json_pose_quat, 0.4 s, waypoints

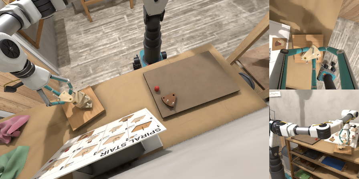R 557 -560 133, 1 -4 -100, -100 7 -2, 41, tips 0 -29 199, 22 12 199, -24 13 199. Base. Camera 828 -222 621, -44 -2 -90, 16 98 -10
{"arm": {"position": [0.557, -0.560, 0.133], "rotation": [0.011, 0.680, -0.733, 0.021], "gripper": 0.041, "thumb": [0.000, -0.029, 0.199], "index": [0.022, 0.012, 0.199], "middle": [-0.024, 0.013, 0.199]}, "base": [0.000, 0.000, 0.000]}

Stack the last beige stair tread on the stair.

{"arm": {"position": [0.558, -0.562, 0.108], "rotation": [0.005, 0.687, -0.727, 0.001], "gripper": 0.026, "thumb": [-0.001, -0.012, 0.195], "index": [0.006, 0.000, 0.193], "middle": [-0.006, -0.001, 0.193]}, "base": [0.000, 0.000, -0.001]}
